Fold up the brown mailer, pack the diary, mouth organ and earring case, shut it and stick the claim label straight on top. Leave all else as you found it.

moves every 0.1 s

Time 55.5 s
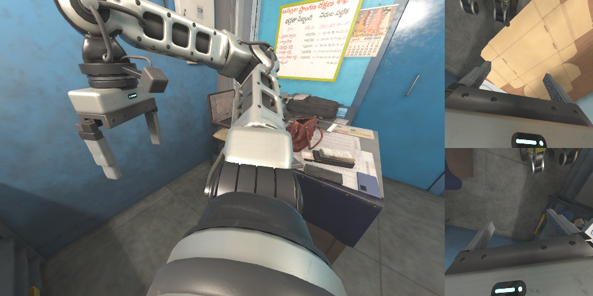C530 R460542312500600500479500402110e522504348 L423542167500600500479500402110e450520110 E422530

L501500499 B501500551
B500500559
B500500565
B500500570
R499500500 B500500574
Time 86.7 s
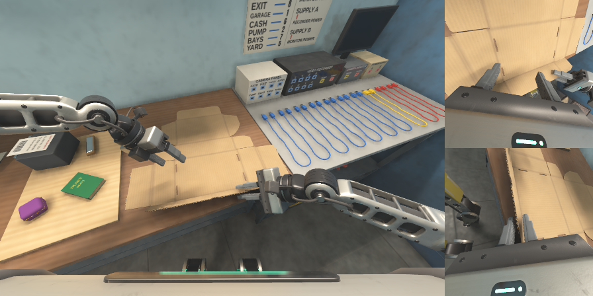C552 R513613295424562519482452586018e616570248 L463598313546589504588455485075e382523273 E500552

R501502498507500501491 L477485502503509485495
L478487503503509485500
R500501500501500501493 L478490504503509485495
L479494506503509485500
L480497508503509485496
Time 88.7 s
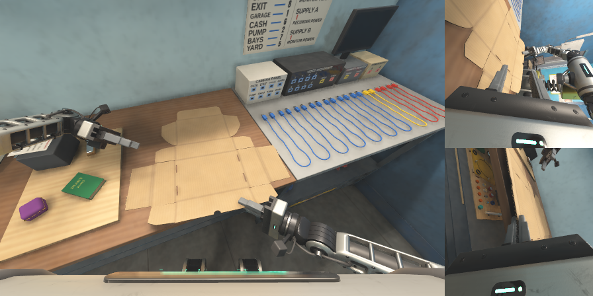C552 R514620290417524551493406533003e615574229 L430595326594526478511416447046e387545276 E500552

R500503499507500501500
R500502500
R500501500
R500501500500500500500
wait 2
R501494498499500503500 L500495502493499502505
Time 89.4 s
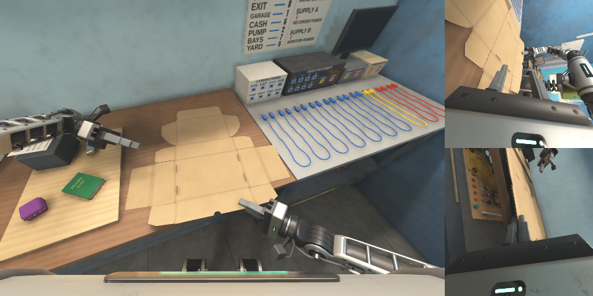C552 R514620290417521552494404529003e614575229 L430595326594526478511416447046e386545276 E500552

R501488497498500507500 L499491503487498504500
R501484497498500509500 L500489504485497505500e500490504
R501484497499500509500e506493508 L500489504484496505500e500490504
R502484497499500509500 L500489504484496505500
R502485497499500509500 L500490504485497505504
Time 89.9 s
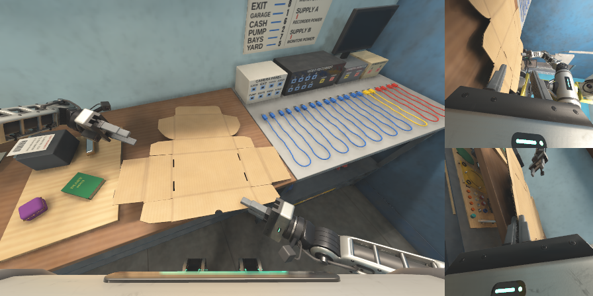C552 R515613288415511551508406533003e618570232 L430589328593528476522406473051e387541278 E500552

R502485497499500509500 L500490504485497505500
R503485497499500509500 L500489504484496504503
R503486497499500508500 L500489504484496504500
R503486497499500508500 L500489504485497505500
R504486498499500509500 L501488504485497505500
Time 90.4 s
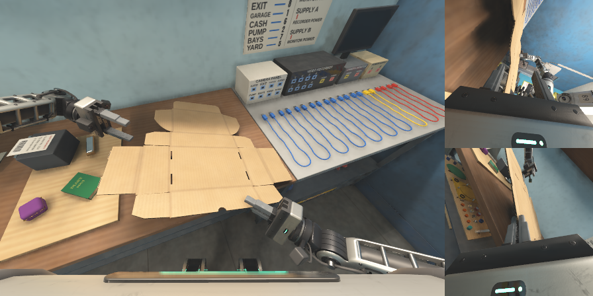C552 R516605286414499551522409535003e620567233 L430583331592529474531405504058e388538280 E500552

R505487498499500509500 L501490503486497504500
R503492498 L500494502491498502500
L500498501497499501505
R500499500501500501500
L500500500501500500497
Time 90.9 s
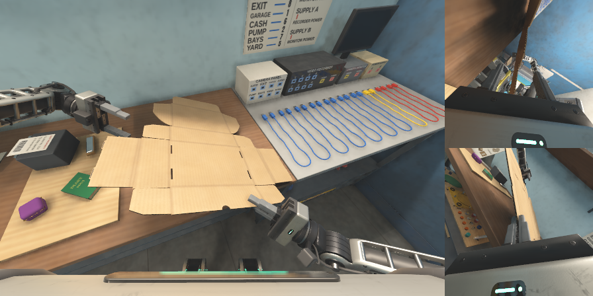C552 R518601285414493551529411536003e621566233 L430580331592529473535408518063e388536281 E500552

hold
hold
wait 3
R499499499
hold
hold
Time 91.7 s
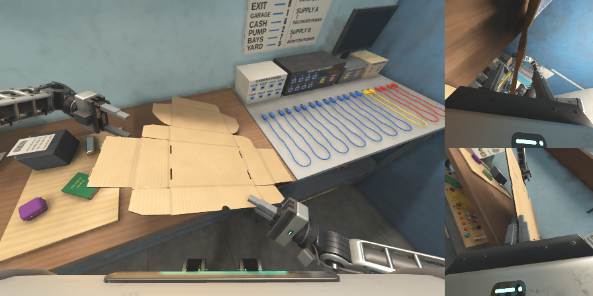C552 R518601285414493551529411536003e620566233 L430580332592529473535408517060e388536281 E500552

hold
R500500500 L511505503500500500494
L522509505500500500488
L527511506
L526511507500500500494e510503510
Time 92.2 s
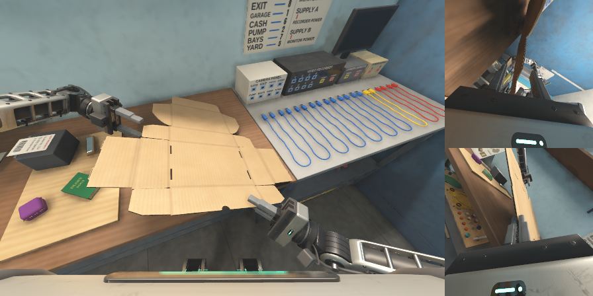C552 R518601285414493551529411536003e620566233 L438583333592529473535408517048e390538283 E500552

L526511507e511503511
L526511507500500500494e511504510
L527511507
L527510507500500500494
L526511507
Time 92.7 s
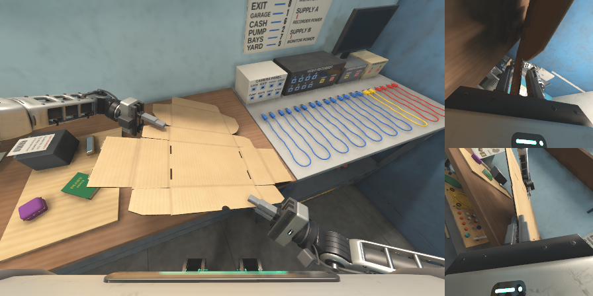C552 R518601285414493551529411536003e620566233 L454590338592529472534408517030e397541289 E500552

L524511507
L515506504
hold
hold
L500500500501500500480
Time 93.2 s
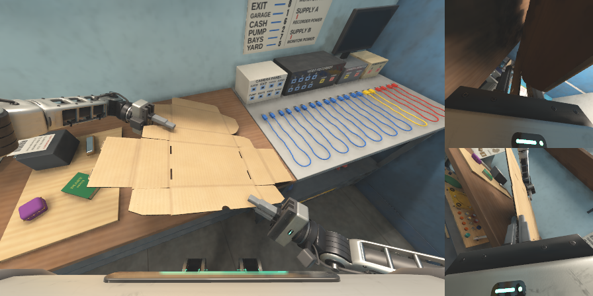C552 R518601285414493551529411536003e620566233 L459592339592529473534408517030e401543291 E500552

hold
L500499500500500500500
hold
hold
L500500500500500500490
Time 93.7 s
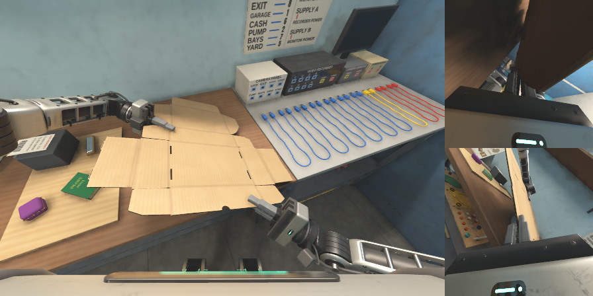C552 R518601285414493551529411536003e620566233 L459592339592529473534408517003e401543291 E500552

hold
hold
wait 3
R499504500501500498500 L499505500507502499500
R497508499501500496500 L498510500514505498500
R497510499501500495500 L498511500517506497500
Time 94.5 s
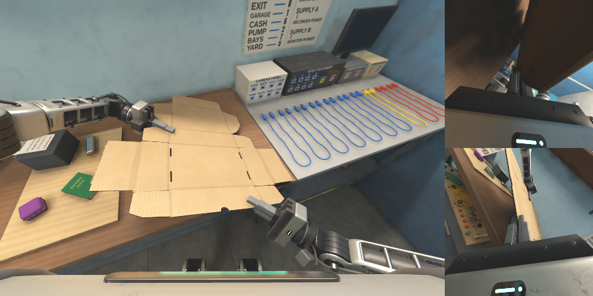C552 R517603285414496551525410536003e620566233 L459594339591530472533406506002e401544291 E500552

R497510500502500495500 L498511499517505497500
R498509500502500495500 L498511498517505498500
R498509499502500495500 L498512498517505498500
R498510499502500495500 L498512498518504498500
R498509500502500495500 L498512498518504498500
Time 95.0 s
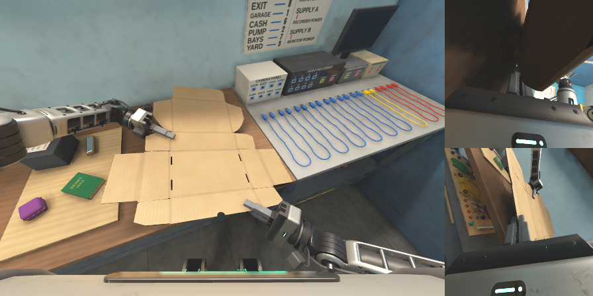C552 R516609285414505551514407533003e619568232 L458600338591533475526407474003e400548289 E500552

R498509500501500495500 L499511497518504498500
R499509499501500496500 L499512496518503499500
R499509499502500496500 L499512496519503498500e493501494
R499510500502500495500 L499513496519503498500
R499510500502500495500 L499513496518502498500
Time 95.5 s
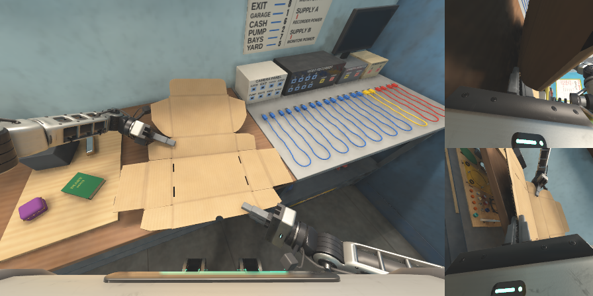C552 R515615284415514551503405531003e618570230 L458607336592535482520419444003e397550286 E500552

R499510500502500496500 L500513495518502498500
R499510500502500496500 L500513495519501498500
R500509500502500496500 L500513494517501498500
R500505500501500498500 L500508496511501499500
R500501500 L500503499
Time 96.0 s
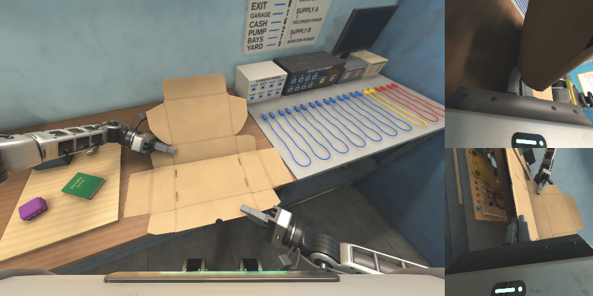C552 R515620285416520551494404529003e616572228 L457613334593535490516438423003e394553281 E500552

hold
hold
R499498502493501499500 L501499498506500502500
R498496504487500497500 L501498496512500503500
R498495505484500497500 L501498495513500503500
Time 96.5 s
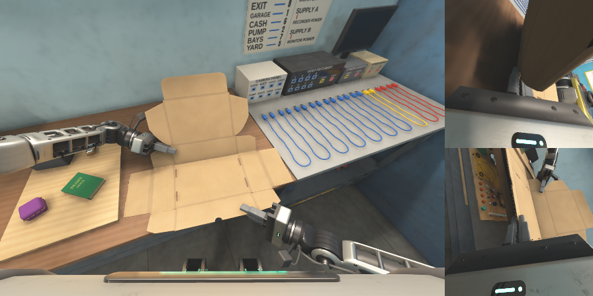C552 R515619285417527549492408538003e617571228 L457613333592538494517445418003e391552279 E500552

R498494505483500497500 L502498495512501502500
R498494505482501497500 L502498494512501502500
R498494505482501496514 L502498494513501502500
R498495506482501496504 L502498494513501502500
R498495506483501497513 L502499494513500502500
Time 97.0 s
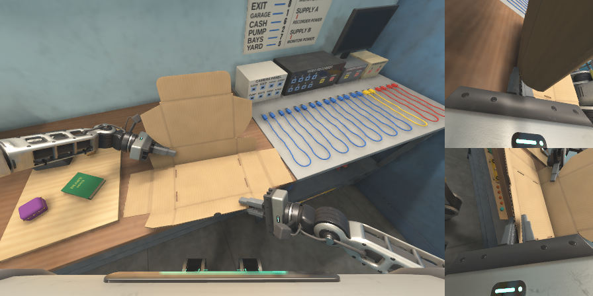C552 R514616287420547537486425564012e614574226 L458612331590543502519464409003e385549272 E500552

R499494505485500497500 L502499494513500502500
R499495504487500497511 L502499494512500503500
R500497503492500498500 L501499495512500503500
R504496500496500499500 L501500495513500502500
R516489496498501500500 L501500494513501502500e494497491
